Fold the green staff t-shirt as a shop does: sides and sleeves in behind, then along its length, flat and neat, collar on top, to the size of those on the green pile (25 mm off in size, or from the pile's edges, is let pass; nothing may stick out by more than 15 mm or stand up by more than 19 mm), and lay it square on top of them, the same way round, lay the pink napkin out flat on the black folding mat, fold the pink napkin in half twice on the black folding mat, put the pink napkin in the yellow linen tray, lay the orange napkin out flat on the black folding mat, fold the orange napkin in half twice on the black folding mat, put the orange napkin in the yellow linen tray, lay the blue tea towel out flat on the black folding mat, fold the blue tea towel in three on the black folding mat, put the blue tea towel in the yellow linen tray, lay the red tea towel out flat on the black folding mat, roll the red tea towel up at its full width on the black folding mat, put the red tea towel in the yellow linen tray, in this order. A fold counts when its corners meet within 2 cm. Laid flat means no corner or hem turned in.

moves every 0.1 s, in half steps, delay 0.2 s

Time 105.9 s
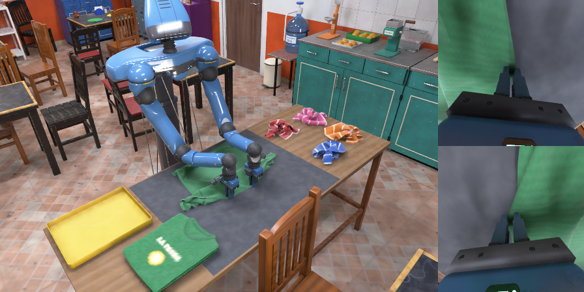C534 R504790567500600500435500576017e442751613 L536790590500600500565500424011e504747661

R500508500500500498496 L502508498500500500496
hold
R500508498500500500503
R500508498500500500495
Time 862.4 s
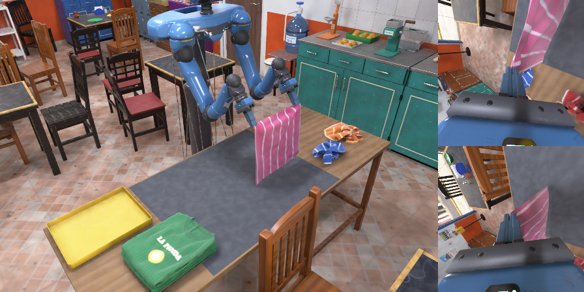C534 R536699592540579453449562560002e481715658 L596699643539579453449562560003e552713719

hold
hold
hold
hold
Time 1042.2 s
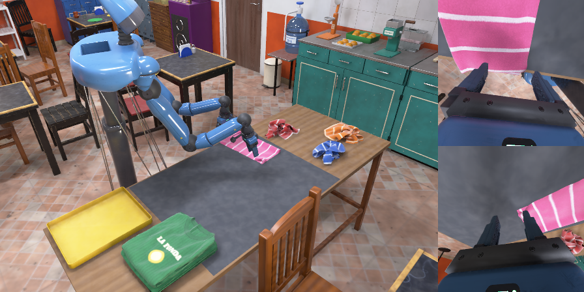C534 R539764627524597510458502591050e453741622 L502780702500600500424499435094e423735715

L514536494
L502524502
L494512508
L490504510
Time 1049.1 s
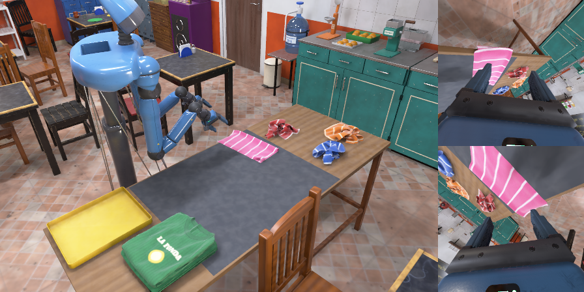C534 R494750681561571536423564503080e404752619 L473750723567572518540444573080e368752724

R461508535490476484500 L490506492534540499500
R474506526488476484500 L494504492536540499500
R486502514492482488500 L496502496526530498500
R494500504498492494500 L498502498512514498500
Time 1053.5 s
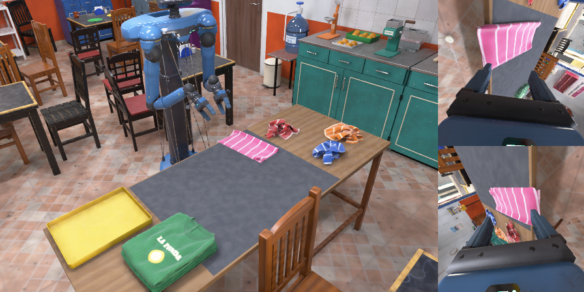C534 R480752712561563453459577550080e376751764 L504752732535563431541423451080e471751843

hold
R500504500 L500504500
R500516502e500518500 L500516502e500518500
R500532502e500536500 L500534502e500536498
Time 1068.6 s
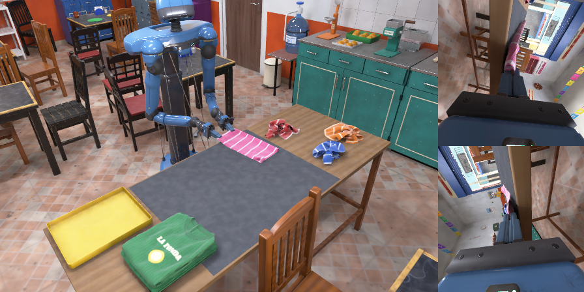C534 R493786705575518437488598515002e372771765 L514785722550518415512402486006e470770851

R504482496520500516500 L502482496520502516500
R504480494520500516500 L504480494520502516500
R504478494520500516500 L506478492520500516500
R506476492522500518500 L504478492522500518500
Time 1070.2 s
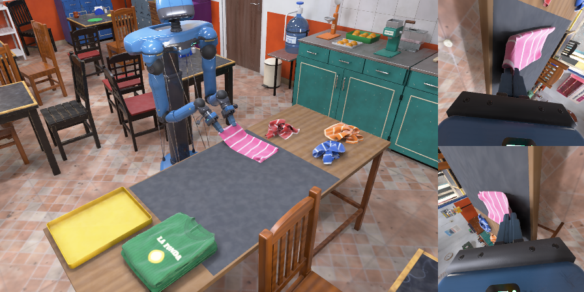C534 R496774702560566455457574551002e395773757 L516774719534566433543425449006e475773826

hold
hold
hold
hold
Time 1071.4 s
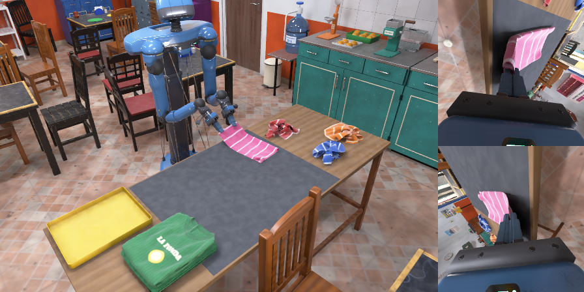C534 R496774702560566455457574551002e395773757 L516774719534566433543425449006e475773826

hold
hold
hold
hold
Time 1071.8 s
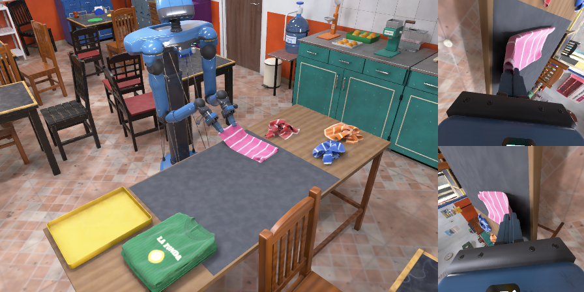C534 R496774702560566455457574551002e395773757 L516774719534566433543425449006e475773826

L500498500504498502500
hold
L500500500500500500500
hold
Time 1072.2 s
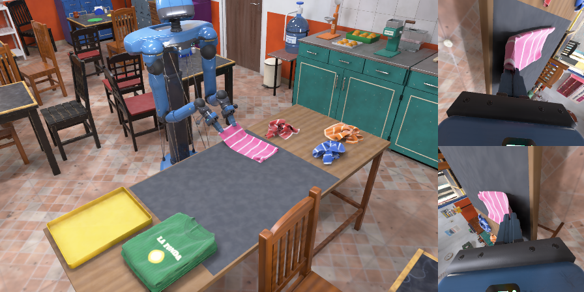C534 R496774702560566455457574551002e395773757 L516774719534566433543426449006e475773826

hold
hold
hold
hold
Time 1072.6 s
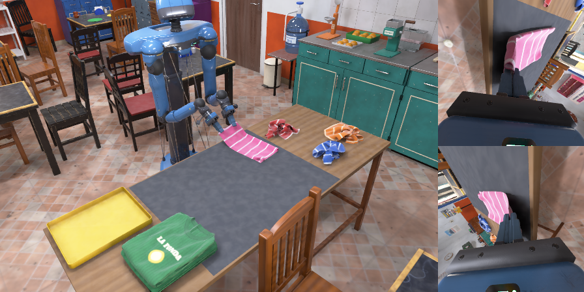C534 R496774702560566455457574551002e395773757 L516774719534566433543426449006e475773826

hold
hold
hold
hold
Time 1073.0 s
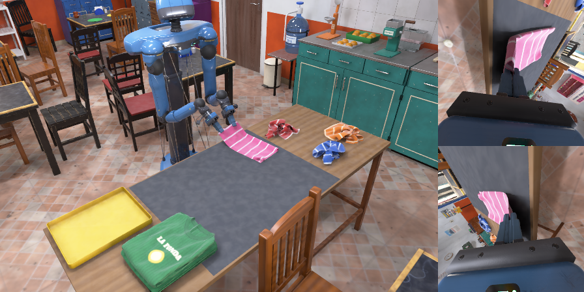C534 R496774702560566455457574551002e395773757 L516774719534566433543426449006e475773826

hold
hold
hold
hold
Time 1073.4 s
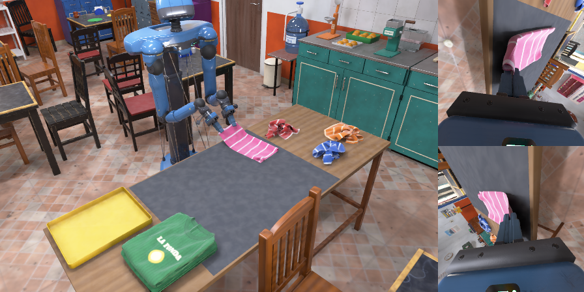C534 R496774702560566455457574551002e395773757 L516774719534566433543426449006e475773826

hold
hold
hold
hold
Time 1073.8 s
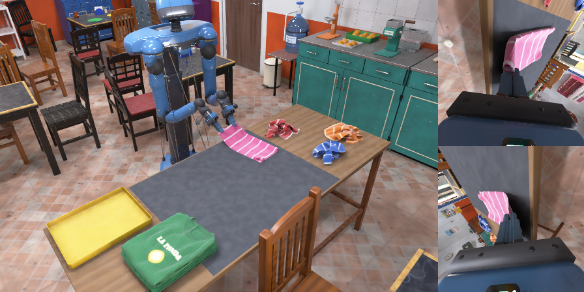C534 R496774702560566455457574551002e395773757 L516774719534566433543426449006e475773826

hold
hold
hold
hold
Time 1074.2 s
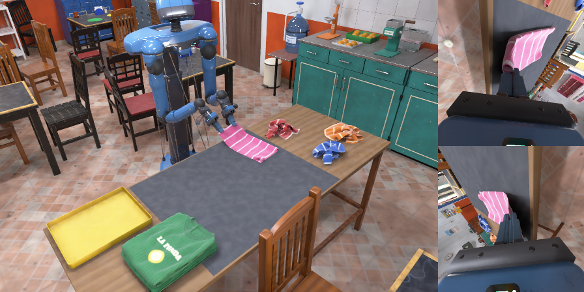C534 R496774702560566455457574551002e395773757 L516774719534566433543426449006e475773826

hold
hold
hold
hold
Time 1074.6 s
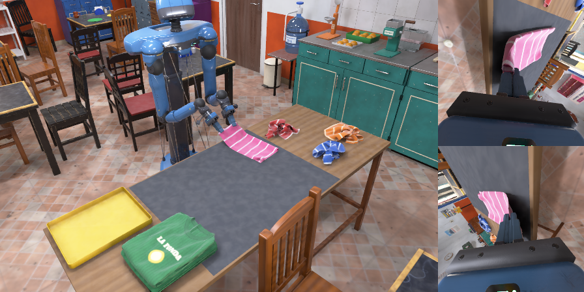C534 R496774702560566455457574551002e395773757 L516774719534566433543426449006e475773826

hold
hold
hold
hold
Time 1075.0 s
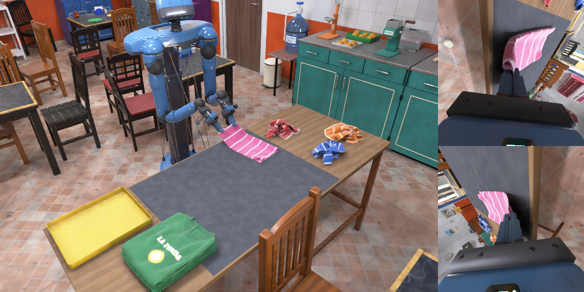C534 R496774702560566455457574551002e395773757 L516774719534566433543426448006e475773826

hold
hold
hold
hold
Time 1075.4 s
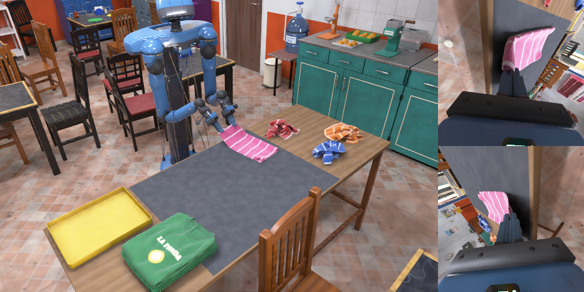C534 R496774702560566455457574551002e395773757 L516774719534566433543426449006e475773826

hold
hold
hold
hold
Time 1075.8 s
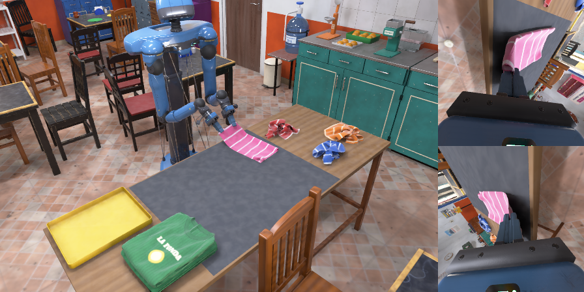C534 R496774702560566455457574551002e395773757 L516774719534566433543426449006e475773826

hold
hold
hold
hold
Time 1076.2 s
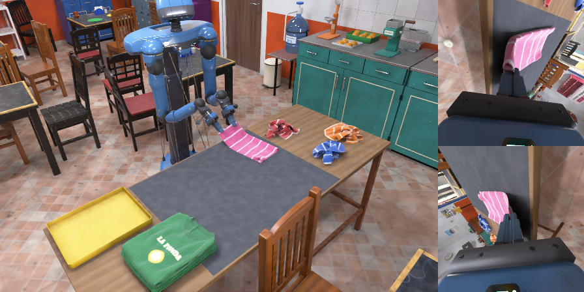C534 R496774702560566455457574551002e395773757 L516774719534566433543426449006e475773826

hold
hold
hold
hold
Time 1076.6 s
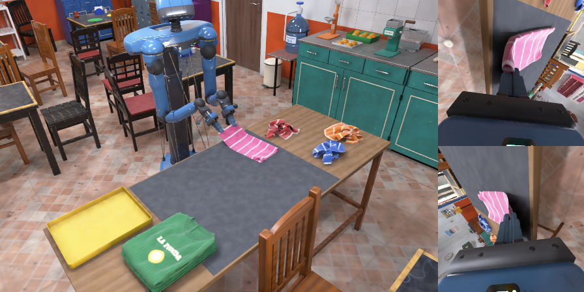C534 R496774702560566455457574551002e395773757 L516774719534566433543426449006e475773826

hold
hold
hold
hold
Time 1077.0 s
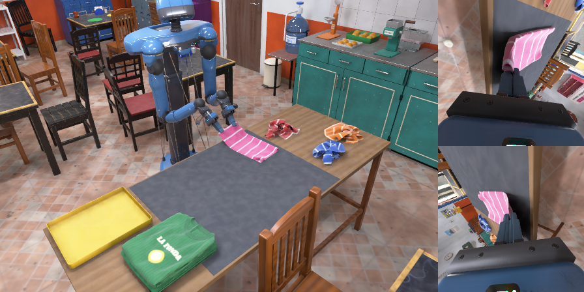C534 R496774702560566455457574551002e395773757 L516774719534566433543426449006e475773826

hold
hold
hold
hold
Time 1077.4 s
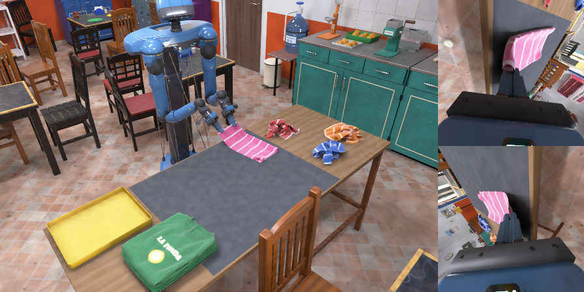C534 R496774702560566455457574551002e395773757 L516774719534566433543426449006e475773826

hold
hold
hold
hold
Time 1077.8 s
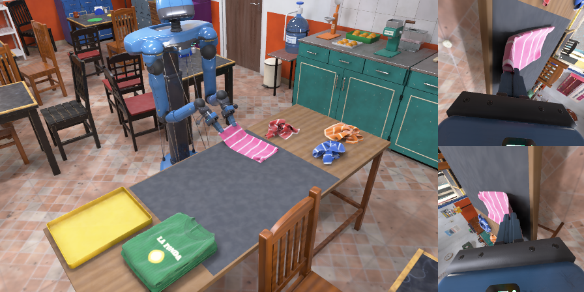C534 R496774702560566455457574551002e395773757 L516774719534565432542425449006e475773827

hold
hold
L500498500
hold
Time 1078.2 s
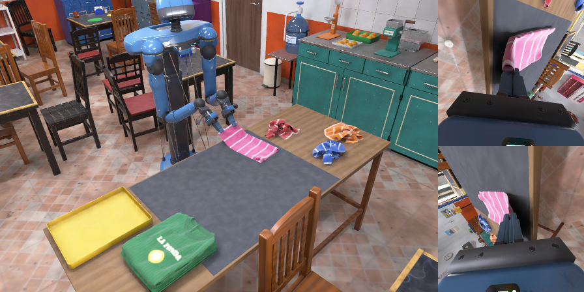C534 R496774702560566455457574551002e395773757 L516774719534566433543426448006e475773826

hold
hold
R506496500510500508500 L506496498508500508500
R512492498518500516500 L512492496518500516500
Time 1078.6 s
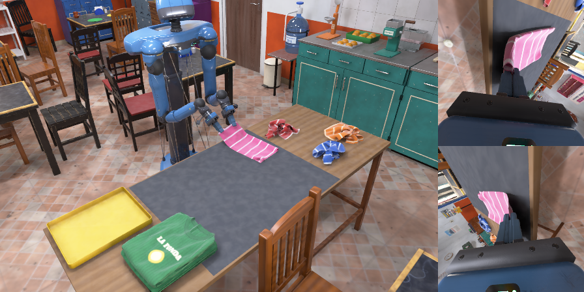C534 R496774702560566455457574551002e395773757 L516774719534566433543426449006e475773826

R516490496522500518500 L516490496522500518500
R514492496520500516500 L514490496520500516500
R508494500512500510500 L508492498512500510500
hold
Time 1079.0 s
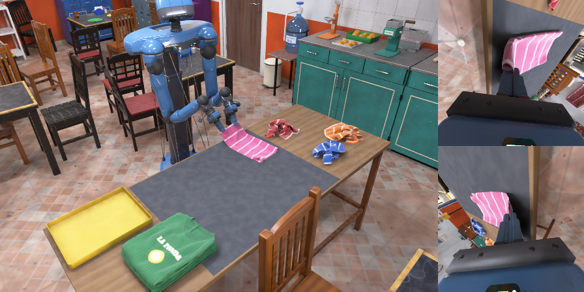C534 R498772701553577464450563560002e405772752 L518773719526577442550438440006e479772817

hold
hold
hold
L500500500502500500500
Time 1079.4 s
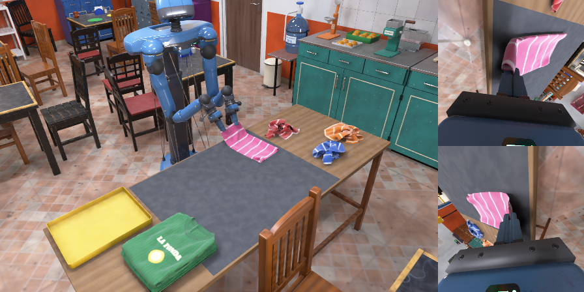C534 R499772702550580466448559562002e410771750 L519772718524580444552441438006e481771812

hold
hold
R500498500
R500490500e502492498 L500492500e500492500
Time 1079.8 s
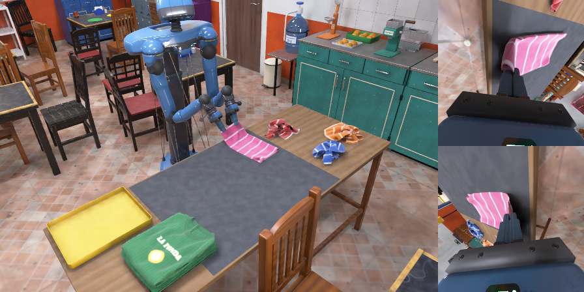C534 R499772702550580466448559562002e410771750 L519772718524580445552441438006e481771812

R500476500e502478498 L500478500e500478500
R500462500e502464498 L500462500e500464498
R498452500e504458498 L500450500e502458496
R498450500e504456498 L500448502e502458496
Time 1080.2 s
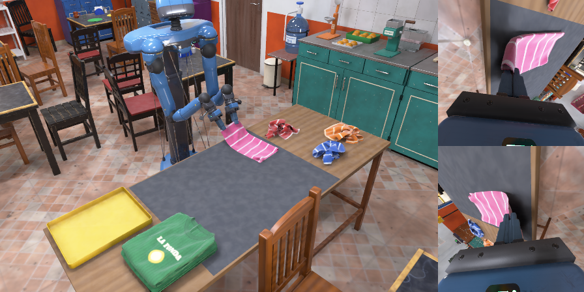C534 R499768702550580466448559562002e410769750 L519768718524580445552441438006e481769811

R500454500e504458498 L500456502e500458498
R500460500e502460500 L500462500e500460502
R500460500e500460500 L500460500e500460500
R500460500e500460500 L500460500e500460502
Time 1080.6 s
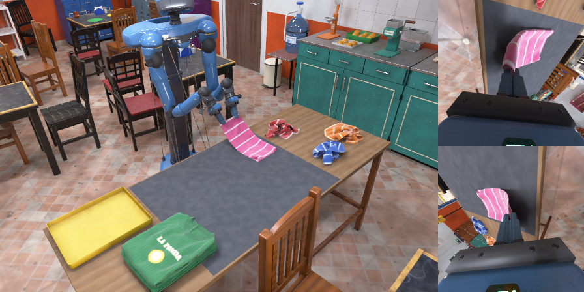C534 R499758701550580466448559562002e411759750 L519758718524580445552441438006e481760811

R500470500e496460502 L498470500e498462508
R500486502e494476504 Le496476508
hold
L500498500
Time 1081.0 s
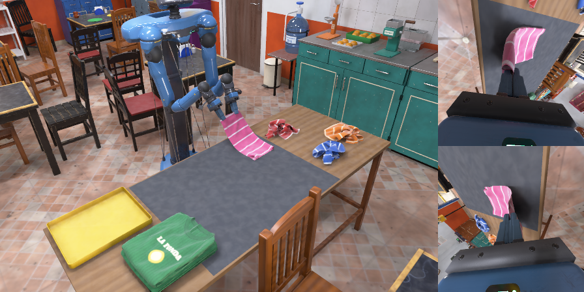C534 R499751701550580466448559562002e410750750 L519750718524580445552441438006e481751811

hold
hold
hold
hold
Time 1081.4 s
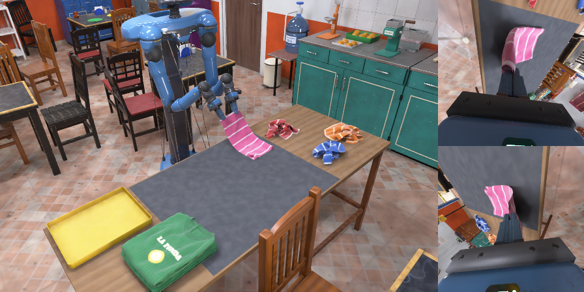C534 R499751702550580466448559562002e410750750 L519751718524580445552441438006e481750811

hold
hold
hold
hold
hold
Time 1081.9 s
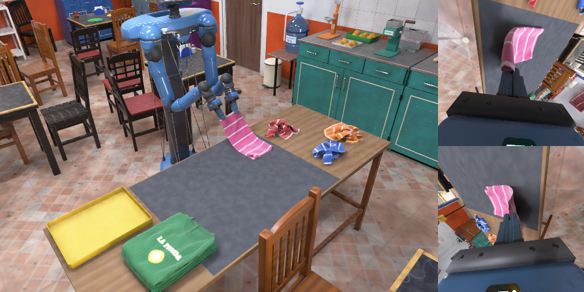C534 R499751702550580466448559562002e410749750 L519750718524580445552441438006e481750811

hold
hold
hold
hold
hold
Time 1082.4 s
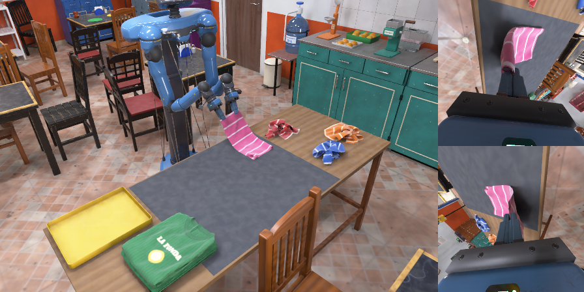C534 R499751702550580466448559562002e410749750 L519750718524580445552441438006e481750811

hold
hold
hold
hold
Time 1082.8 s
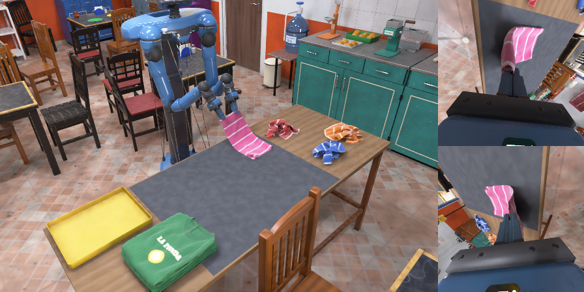C534 R499751702550580466448559562002e410749750 L519750718524580445552441438006e481750811

hold
hold
hold
hold
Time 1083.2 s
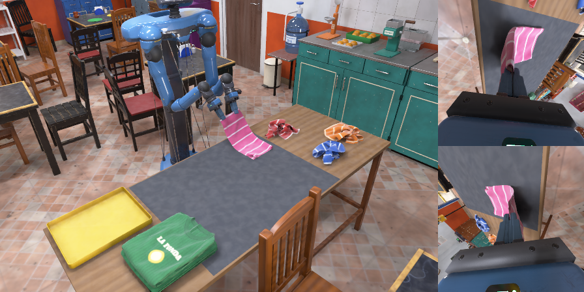C534 R499751702550580466448559562002e410749750 L519750718524580445552441438006e481750811

hold
hold
hold
hold
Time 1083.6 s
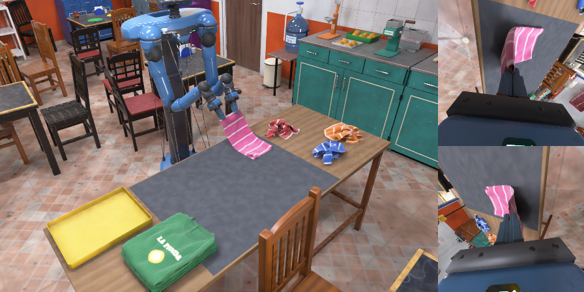C534 R499751702550580466448559562002e410749750 L519750718524580445552441438006e481750811

hold
hold
hold
hold
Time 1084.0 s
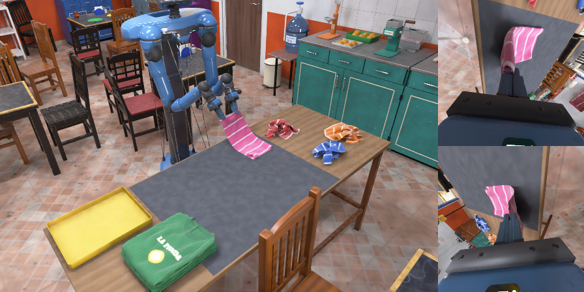C534 R499751702550580466448559562002e410749750 L519750718524580445552441438006e481750811

hold
hold
hold
hold
hold
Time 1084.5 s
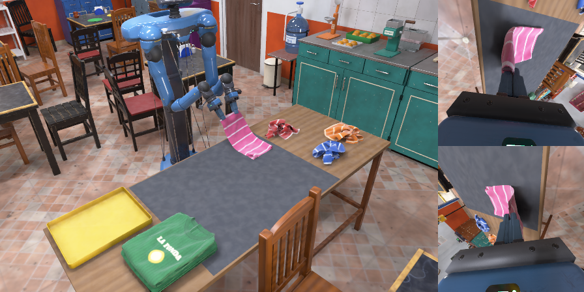C534 R499751702550580466448559562002e410749750 L519750718524580445552441438006e481750811

hold
hold
hold
hold
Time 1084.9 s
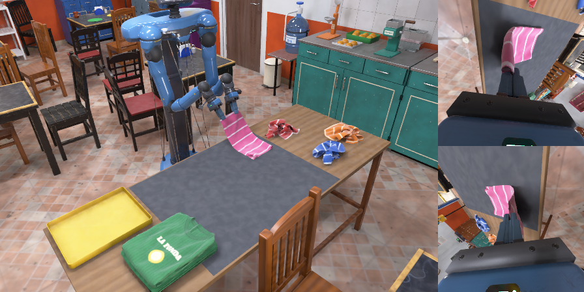C534 R499751702550580466448559562002e410749750 L519750718524580445552441438006e481750811

hold
hold
hold
hold
